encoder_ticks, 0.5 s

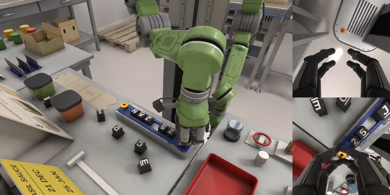R joints -40 14 41 53 53 -139 -115, 467 124 904, 1 0 -100, -89 -46 -1, 0, tips 19 -7 147, 18 3 145, -18 7 147, -18 -1 143. L joints -4 -58 42 65 15 -56 40, 126 195 577, 0 0 -100, -93 -36 0, 30, tips 18 23 147, 18 -23 146, -18 -23 146, -18 23 146. Torso joints 733. Base. Camera 802 169 1317, -70 -34 -64, -41 91 -3
1595,2211,2520,2651,2650,466,744,0,19,-7,147,18,3,145,-18,7,147,-18,-1,143,2001,1384,2521,2785,2218,1411,2507,30,18,23,147,18,-23,146,-18,-23,146,-18,23,146,733,0,0,2048

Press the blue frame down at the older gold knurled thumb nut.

1594,2190,2562,2607,2624,502,1005,0,19,7,139,18,-13,136,-18,-14,136,-18,11,137,2005,1384,2522,2786,2219,1409,2503,31,18,23,147,18,-23,147,-18,-23,147,-18,23,147,733,0,0,2048
